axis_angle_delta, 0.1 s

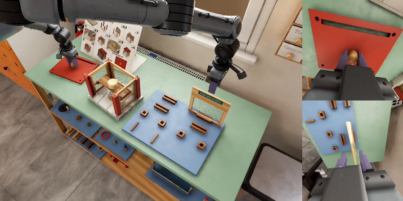R 504 -589 263, 0 0 -100, 100 -2 0, 41. L 418 257 38, 1 0 -100, 13 -99 1, 31. Base. Camera -177 -714 978, 52 34 -79, 55 -84 0

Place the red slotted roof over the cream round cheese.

right position: 0.1 0.0 0.0; rotation: -0.29 -0.93 0.24 0.1
left position: 0.0 0.1 0.0; rotation: 0.51 0.81 -0.30 0.2; gripper: 0.0
base: 0.0 0.0 0.0
